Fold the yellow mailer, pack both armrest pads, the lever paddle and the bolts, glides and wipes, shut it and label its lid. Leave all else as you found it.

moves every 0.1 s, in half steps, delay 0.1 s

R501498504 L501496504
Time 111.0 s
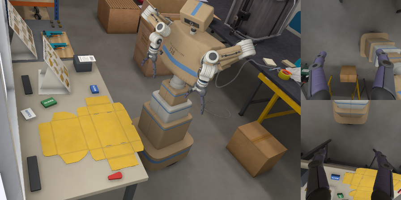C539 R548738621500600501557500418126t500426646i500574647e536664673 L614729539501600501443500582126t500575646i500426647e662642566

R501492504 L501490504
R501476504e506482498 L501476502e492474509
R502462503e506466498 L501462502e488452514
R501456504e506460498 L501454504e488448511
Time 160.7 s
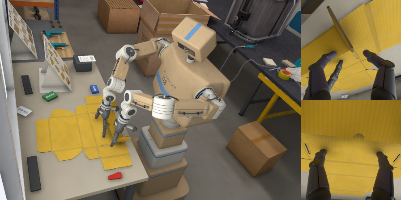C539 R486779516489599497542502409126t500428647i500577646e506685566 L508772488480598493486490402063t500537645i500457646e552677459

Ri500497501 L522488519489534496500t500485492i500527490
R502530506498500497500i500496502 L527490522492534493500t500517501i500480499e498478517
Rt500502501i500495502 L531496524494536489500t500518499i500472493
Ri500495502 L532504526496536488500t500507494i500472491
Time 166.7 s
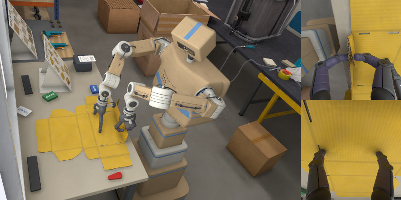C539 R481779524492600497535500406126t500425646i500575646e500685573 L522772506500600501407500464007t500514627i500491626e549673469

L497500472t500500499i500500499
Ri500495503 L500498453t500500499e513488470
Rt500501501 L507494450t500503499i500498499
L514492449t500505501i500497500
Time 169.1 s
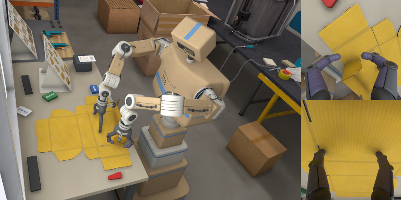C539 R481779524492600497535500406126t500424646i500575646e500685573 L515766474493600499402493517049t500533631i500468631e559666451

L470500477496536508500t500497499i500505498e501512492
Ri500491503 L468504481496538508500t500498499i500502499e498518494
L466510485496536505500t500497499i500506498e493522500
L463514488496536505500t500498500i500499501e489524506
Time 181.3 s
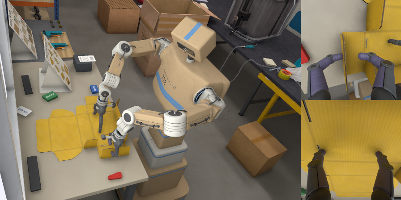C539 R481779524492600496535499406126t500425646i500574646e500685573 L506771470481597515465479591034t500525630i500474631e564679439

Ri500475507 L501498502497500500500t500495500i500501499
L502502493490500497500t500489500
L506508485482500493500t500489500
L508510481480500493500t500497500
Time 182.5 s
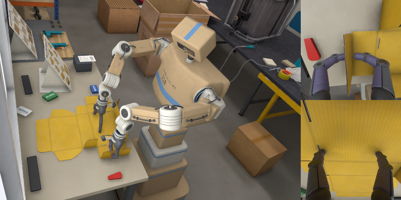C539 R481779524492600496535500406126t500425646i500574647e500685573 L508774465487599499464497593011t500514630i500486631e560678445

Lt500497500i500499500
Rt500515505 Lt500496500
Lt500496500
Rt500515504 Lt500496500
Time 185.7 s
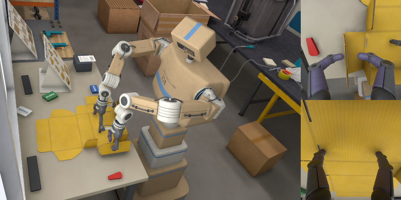C539 R481779524492600497536500407126t500427646i500573646e500685573 L506764472487599498464497593032t500524630i500476631e557673450

R500454537502476499500t500504500i500489499 L490444553509500508500t500507500i500493500
R502454553500466497500t500491499i500491499 L484466589491500504500t500505500i500495500e463478568
R501462564501464494500i500489500 L479484608481500502500t500507505i500490507e446482605
R498464561502464496500i500487500 L477496610481500502500i500496501
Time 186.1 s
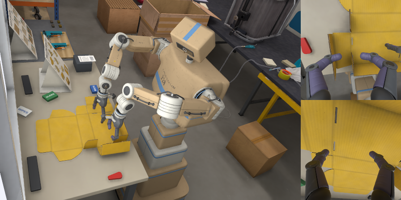C539 R481771533495600496554500416107t500432646i500555646e495677582 L502754485482598500465493593044t500530630i500470631e558667453

R502466556502464496500i500488496 L480510603488498501500t500507508i500486514
R505468554502464496500i500488492 L482526596t500506506i500494506
R511472554502464496500i500486485 L488550577t500514510i500487509
R516476555502464496500i500488487 L494570549t500517508i500487505
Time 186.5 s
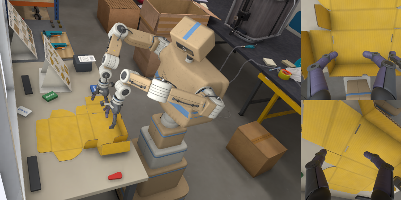C539 R481764546498600496575499434094t500428646i500539641e492669595 L497758507482598493464500593064t500539639i500458642e549669477

R522478556502464496500i500489492 L498590524i500488504
R527478552504464495500i500490497 L501594504
R530480550504464495500i500487499 L503568498e494560502
R533484548502464496500i500488500 L505534496e498536497
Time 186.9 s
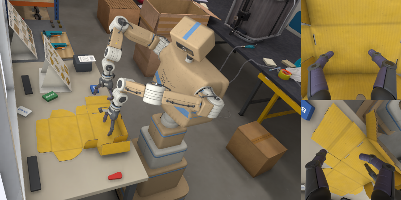C539 R486759558502600497590497457081t500428646i500525631e491664607 L497777512483598493464500593092t500555646i500446647e545682485

R538492541501464494500i500488500 L506516498e499518498
R545498534501464494500t500516502i500495498 L505518496e499518498
R552506523502466496500t500534501i500486491 L505520496e502520496
R558512517502464496500t500518499i500497500 L506520495i500501501
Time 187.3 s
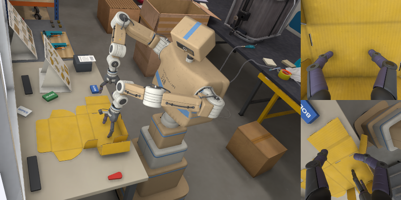C539 R493758566505600498598494480066t500431646i500514630e491661615 L496779512481598493464500593093t500554646i500445646e545686485

R560512513504464495500t500513498
R558512511502466496500t500505495e501500484 Li500501502
R560512513502464496500t500505497e501500482
R561512514502464496500t500498501e498504484
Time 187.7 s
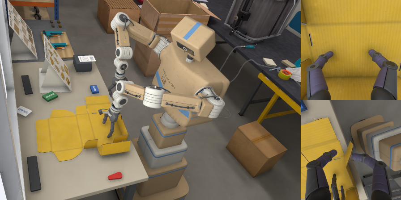C539 R506761569508600501599492507038t500455646i500510630e491661613 L496779512481598493464500593093t500555646i500445645e545686485

R554510512501468494500t500498502e500506483 Li500501502
R547508512501472494500t500505495 L505522496
R534504509500482497500t500495500
R519502506500490500500 Li500502503
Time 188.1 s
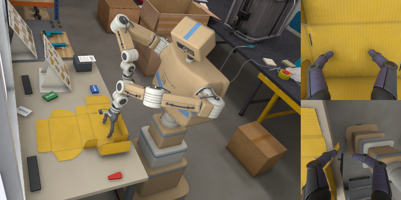C539 R519764573511599504594489533035t500459643i500510630e491662609 L496779512481598492464500593093t500555646i500445646e545686485

R508500501t500501499
R504504499502498499500t500510493
R503504498t500507497
Rt500501498 L506522495503502500500t500499501
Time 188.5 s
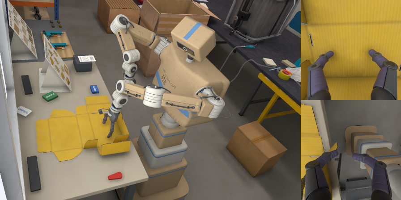C539 R520765573510599504593489536034t500459642i500510630e491663607 L496779512482598492464501593093t500555646i500446647e545686485

Rt500505495
Rt500514490
hold
Rt500509495
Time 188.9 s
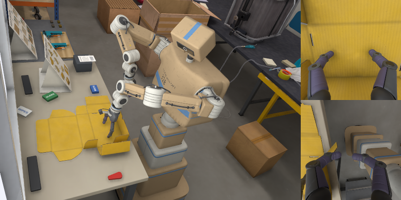C539 R521765573511599505593488536022t500472633i500510630e491663607 L496779512481598492464501593093t500556646i500446647e545686485

R503496498t500510498
Rt500513499 Lt500498500
R503496498t500504498i500493497 Li500501501
Rt500508495i500484490
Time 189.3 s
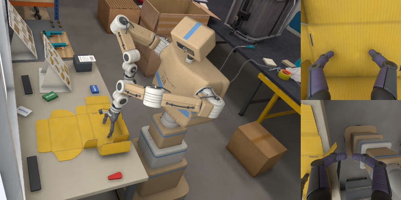C539 R521764573511599505593488536008t500485630i500510630e491663607 L496779512481598492464501593093t500556646i500446647e545686485

Rt500503501i500501501 Lt500497501
Rt500503502i500506503
R512500486501500494500t500501502 Li500501502
R531506464505502486500t500501501
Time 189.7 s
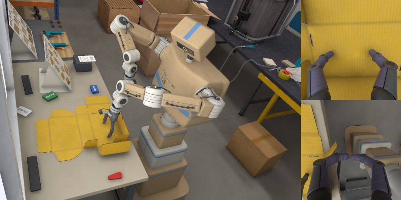C539 R521764573511599505593488536003t500488630i500508629e491663607 L496779512481598492464501593093t500555646i500446646e545686485

R534520462505502486500 Li500501502
R517540480502502496500
R490540500498502507500
R465522514495500514500
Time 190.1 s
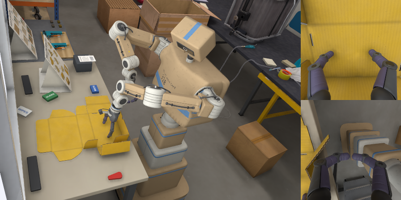C539 R526769567518598507592481534004t500489630i500510630e491669599 L496779512481598492464501593093t500555646i500446647e545686485

R450508517492500519500 Lt500496501
R445504514491500522500e496490528
R442502503493500518500e498490521
R441498492496500511500t500499500 Li500501501
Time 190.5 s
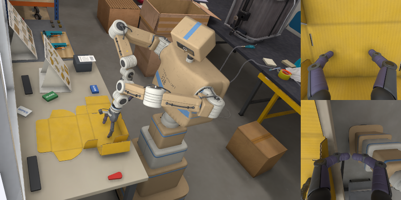C539 R516773570505600502594494535004t500490630i500510630e490669604 L496779512481598492464501593093t500555646i500445647e545686485

R442496483498500507500t500491499i500507500 Lt500497500
R450492477t500490499
R464488469t500485501i500511500
R476486458t500480500i500514500 L506522495
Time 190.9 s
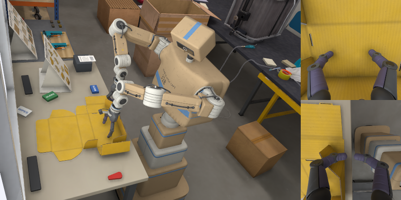C539 R502772567500600500594500535017t500482629i500516630e490668606 L496779512481598492464501593093t500555646i500445646e545686485

R488488451t500486501i500510500 Li500502502
R503490450t500483500i500512502
R510496450t500491500i500506500 Lt500497501
R514502452t500494500
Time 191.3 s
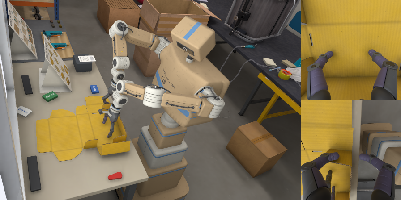C539 R500771556500600500594500535050t500462630i500529631e491668600 L496779512481598492464501593093t500555646i500445646e545686485

R517504452t500508500i500494499
R522502456t500512500i500495500e516502455 Li500502502
R525500464t500518500i500488500
R531500472t500501501i500488500
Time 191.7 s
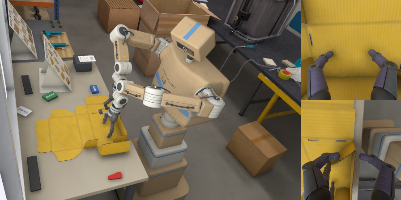C539 R503772548500600500594500535045t500466630i500527631e494669590 L496779512481598492464501593093t500555646i500445646e545686485

R527500482i500488500 Lt500496501
R514498492t500504499i500499499 Li500502502
Rt500514495i500494494
Rt500521492i500486489
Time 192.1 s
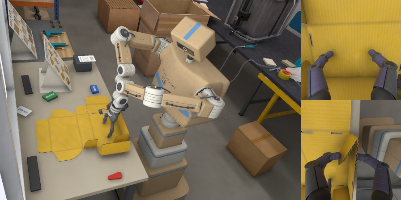C539 R508772543500600500594500535028t500472631i500517630e495670585 L496779512481598492464501593093t500555646i500445646e545686485

Rt500515493i500484490
R502498499t500506499i500491497 Li500503502
Rt500503501i500496501
Rt500504501i500494500
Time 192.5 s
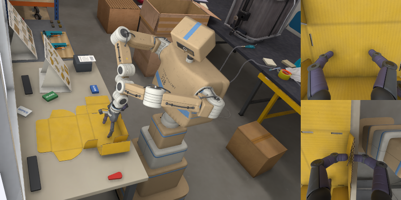C539 R508772543500600500594500535007t500485626i500509625e495670585 L496779512481598492464501593093t500555646i500445646e545686485

R493500508t500502500i500497499
R477498520t500500499i500500499
R468498534501500502500t500500498i500500498
R474496545t500497500i500502499
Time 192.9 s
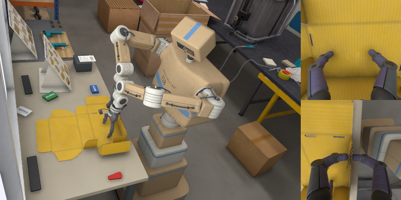C539 R505772545500600500594500535006t500486627i500509627e494669588 L496779512481598492464501593093t500555646i500446647e545686485

R478494551t500496500i500502499
R481494554t500491501i500509500
R485494544t500484505i500521503
R494496519i500519504
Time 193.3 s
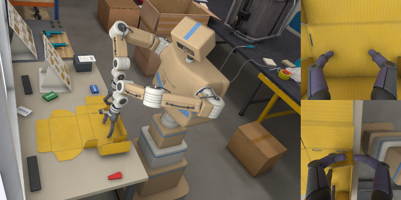C539 R500771558499600500594501535020t500479627i500516626e491668598 L496779512481598492464501593093t500555646i500445647e545686485

Ri500513504 Lt500496501
Rt500496501
hold
Rt500500499
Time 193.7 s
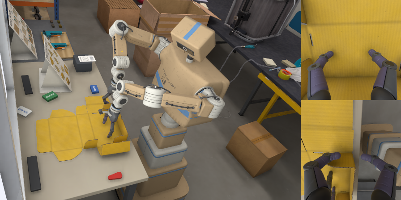C539 R499771559499600500594500535048t500467632i500532631e491668601 L496779512481598492464501593093t500555646i500445647e545686485

hold
hold
R485494504500484503500 Li500504502
R468488507499470506500
R462486509499464506500 Li500504501
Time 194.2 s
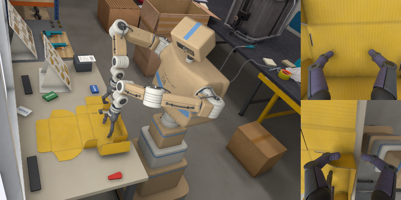C539 R498770559499600500592501540048t500467631i500532631e491667601 L496779512481598492464501593093t500555646i500445647e545686485

R460486507499462506500
R460486507498464507500e496500525
R459486508498464507500
R459486508499464508500 Lt500495500i500504502
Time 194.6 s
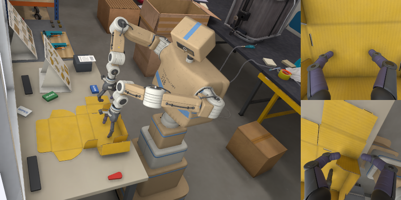C539 R487767562494600497575506566048t500467631i500532631e491666606 L496779512481598492464500593093t500555646i500445646e545686485

R462488506500464507500e496506521
R462490503499464506500e494512522
R463496500498464507500
R463500498499464508500t500503499i500494498
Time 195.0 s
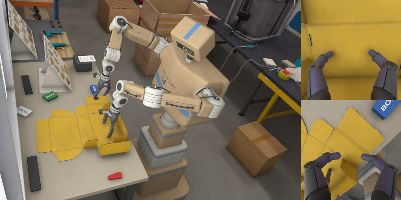C539 R478765563491599494554510584048t500467631i500532631e490666611 L496779512481598492464501593093t500555646i500445646e545686485

R464504492499464508500t500502499i500498499e495516506 Lt500496501i500505503
R466508485499464506500t500505498i500492497e493524500
R465512484499462506500t500502500i500499501 Li500505503
R467516482499462508500
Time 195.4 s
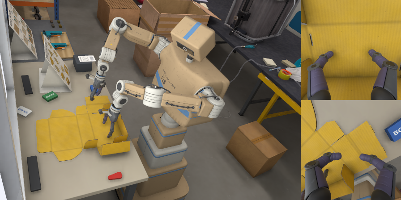C539 R470767561489599491528512595039t500471629i500527629e489669612 L496779512481598492464501593093t500555646i500445647e545686485

R467518480497464510500e494530495 Li500505502
R469518478498464507500
R468516481498464507500t500502500i500499500 Lt500495501
R468514481498464507500t500505498i500493497
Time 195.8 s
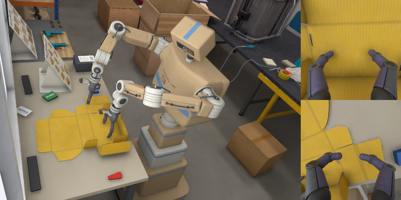C539 R462772557487598486499514599040t500471630i500528631e488674610 L496779512481598492464501593093t500555646i500446647e545686485

R468516481498464507500t500503500i500497500e497526490
R470514480499466508500t500505498i500490496e498530487
R475514484498470507500t500500501i500501501
R484510489498480504500t500503499i500494498
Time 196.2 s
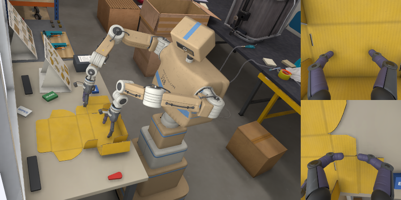C539 R455775553487597481473514595028t500476629i500521629e487679607 L496779512481598492464501593093t500555646i500446647e545686485

R494506495500490503500t500498501i500504502
Rt500499501
R502498499
R502498499 Li500505501
